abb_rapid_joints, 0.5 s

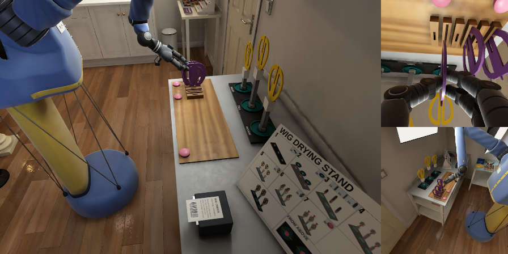R joints 118 10 -139 134 -72 -45 137, 701 -135 1000, 73 -14 -66, 22 98 3, 0, tips 0 -12 175, 15 9 177, -15 9 177. Torso joints 739. Base. Camera 335 -1175 1556, 25 69 -68, 93 -36 -2
MoveAbsJ [118.3,10.2,-138.8,134.3,-72.3,-45.1,137.2], vmax, fine, tool0;
g_MoveTo 0.0;
Set_thumb [0.0,-12.2,175.3];
Set_index [15.2,9.2,177.1];
Set_middle [-15.2,8.6,177.3];
Set_torso [738.9];
Set_base [0.0,0.0,0.0];

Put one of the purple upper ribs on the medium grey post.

MoveAbsJ [126.8,24.2,-138.4,135.3,-65.2,-41.1,118.5], vmax, fine, tool0;
Set_thumb [0.0,11.8,162.0];
Set_index [15.2,-9.4,167.5];
Set_middle [-15.2,-11.0,167.7];
Set_torso [740.0];
Set_base [0.0,0.1,0.0];
